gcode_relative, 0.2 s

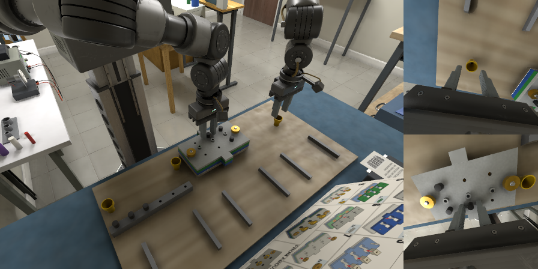R 454 36 70, 0 0 -100, -15 -99 0, 27. L 549 291 72, 0 0 -100, -13 -99 0, 42. Camera 799 -312 554, -52 48 -71, 68 73 -1

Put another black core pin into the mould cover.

T1 G91 G1 X0.2 Y0.3 Z-0.2 A0.0 B0.0 C0.0 S24.2
